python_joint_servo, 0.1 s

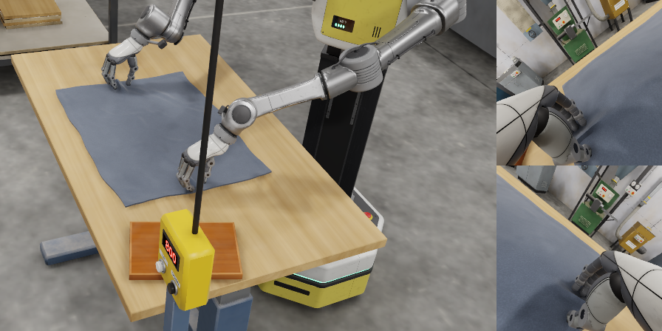R joints -43 66 11 115 23 -49 70, 330 -685 18, 2 -2 -100, 74 -67 3, 31, tips 14 24 134, 25 71 136, 6 72 135, -11 72 131. L joints 82 -10 -99 42 67 -33 44, 694 -288 18, 2 -1 -100, -74 68 -2, 31, tips 14 -24 135, 25 -71 136, 6 -72 135, -11 -71 131. Torso joints 727. Camera 2057 149 1143, -79 -17 -59, -30 95 13
right.servo_j([-0.746, 1.146, 0.189, 2.007, 0.408, -0.850, 1.218])
right.gripper.move(0.031)
right.move_thumb(0.014, 0.024, 0.134)
right.move_index(0.025, 0.071, 0.136)
right.move_middle(0.006, 0.072, 0.135)
right.move_ring(-0.011, 0.072, 0.131)
left.servo_j([1.433, -0.167, -1.724, 0.727, 1.172, -0.572, 0.772])
left.gripper.move(0.031)
left.move_thumb(0.014, -0.024, 0.135)
left.move_index(0.025, -0.071, 0.136)
left.move_middle(0.006, -0.072, 0.135)
left.move_ring(-0.011, -0.071, 0.131)
torso.move(0.727)

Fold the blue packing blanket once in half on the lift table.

right.servo_j([-0.740, 1.139, 0.181, 2.002, 0.397, -0.853, 1.221])
right.gripper.move(0.020)
right.move_thumb(0.015, 0.030, 0.134)
right.move_index(0.024, 0.063, 0.135)
right.move_middle(0.006, 0.067, 0.135)
right.move_ring(-0.011, 0.067, 0.131)
left.servo_j([1.429, -0.171, -1.724, 0.717, 1.173, -0.566, 0.768])
left.gripper.move(0.020)
left.move_thumb(0.015, -0.030, 0.135)
left.move_index(0.025, -0.064, 0.135)
left.move_middle(0.006, -0.067, 0.135)
left.move_ring(-0.011, -0.066, 0.131)
